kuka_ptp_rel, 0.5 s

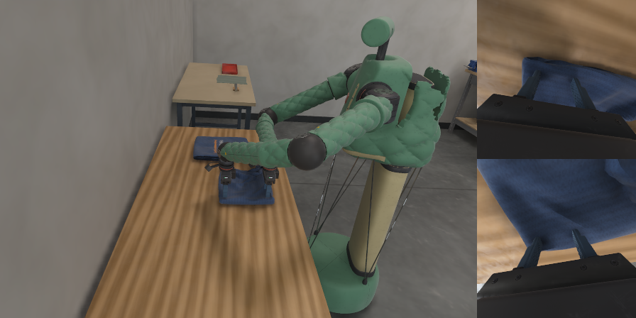R joints 60 0 -90 100 -120 95 88, 507 294 40, 0 0 -100, 18 -98 0, 60. L joints 87 57 -113 108 79 -66 -117, 704 341 41, 0 0 -100, 17 -99 0, 60. Torso joints 748. Base. Camera 523 1622 910, 9 -88 -47, -99 -13 6

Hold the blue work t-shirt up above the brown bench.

R: PTP_REL {A1 -0.42, A2 0.10, A3 -0.46, A4 -0.37, A5 -0.51, A6 -0.57, A7 -0.21}
L: PTP_REL {A1 -1.19, A2 -0.05, A3 0.56, A4 -0.51, A5 -0.61, A6 0.28, A7 -0.17}
SET_torso({t1 1.8})
